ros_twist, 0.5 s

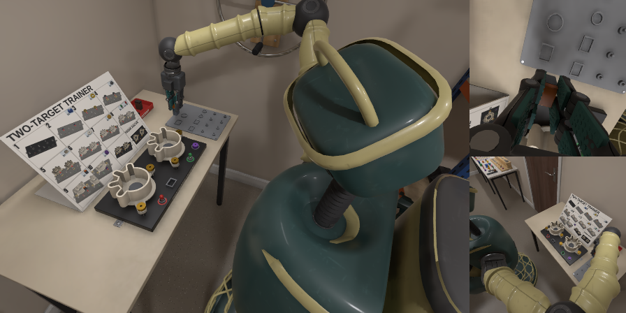R 729 -345 130, 0 0 -100, -98 -22 0, 17. Base. Camera 101 324 737, 31 -64 -70, -85 -51 9

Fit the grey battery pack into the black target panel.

twist: {linear: {x: -0.130, y: 0.172, z: 0.067}, angular: {x: 0.00, y: 0.00, z: 0.00}}
gripper: {position: 0.000}
cmd_vel: {linear: {x: 0.000, y: 0.000}, angular: {z: 0.000}}
